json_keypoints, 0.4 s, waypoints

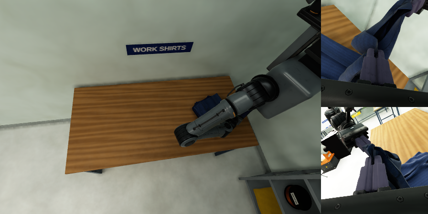R 12 -120 365, 30 94 -16, 90 -34 -27, 3. L 30 18 323, 15 -88 -45, -95 -25 19, 4. Base. Camera -27 792 1271, 35 -28 -89, -50 -86 8
{"right": {"points": [-24.8, -232.9, 384.0, 1.1, -116.2, 368.1, 22.2, -124.1, 361.9]}, "left": {"points": [12.8, 123.6, 377.5, 18.7, 14.8, 325.6, 41.9, 21.0, 321.0]}, "base": [0.0, 0.0, 0.000]}

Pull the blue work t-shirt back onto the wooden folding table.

{"right": {"points": [-24.9, -233.1, 384.2, 2.5, -117.0, 367.9, 20.5, -123.7, 362.6]}, "left": {"points": [64.8, 64.2, 360.2, 71.6, -28.9, 283.6, 94.9, -18.9, 277.9]}, "base": [0.1, 0.0, 0.000]}
